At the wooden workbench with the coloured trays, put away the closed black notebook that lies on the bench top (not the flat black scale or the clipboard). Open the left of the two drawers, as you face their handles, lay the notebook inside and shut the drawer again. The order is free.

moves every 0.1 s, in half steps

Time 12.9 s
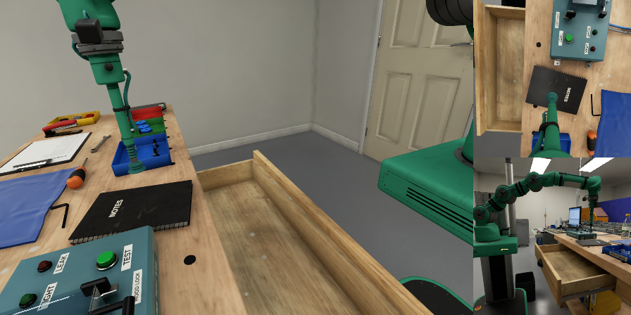C526 R448553351500600498416499446040e545474355

R492494496504496499500
R496496498
hold
hold
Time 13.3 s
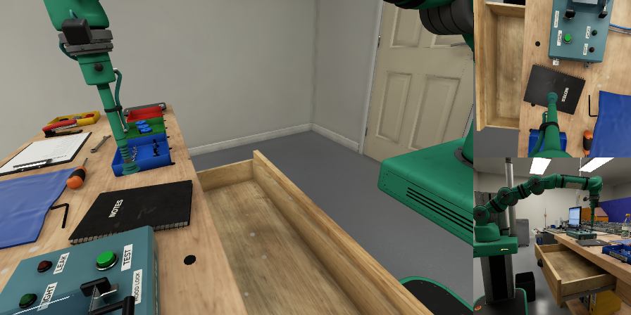C526 R446553350500600500417500445040e543477353

R503498500
hold
hold
R504498502
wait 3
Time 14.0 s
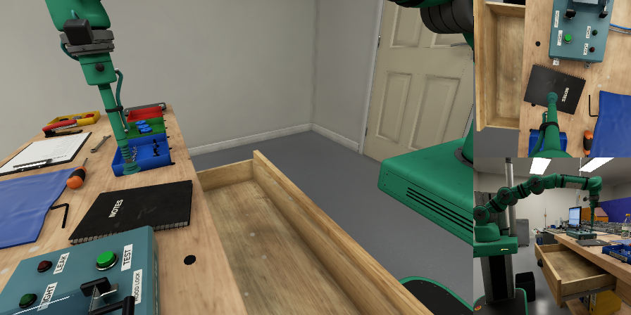C526 R447553350500600500417500445040e543477354

R498516501500500500460
R494538502
R492560503
R494568502
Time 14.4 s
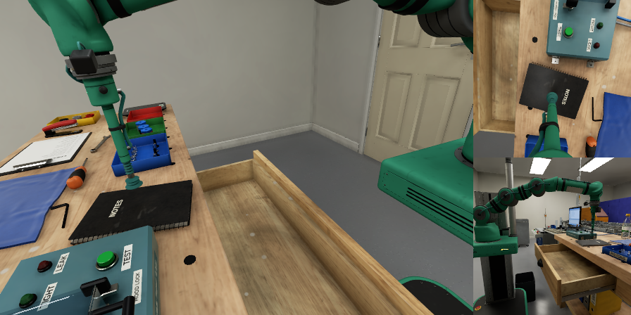C526 R445563351501600500417501445000e541481354

R497560500
R500544500
R502536499
R501528502
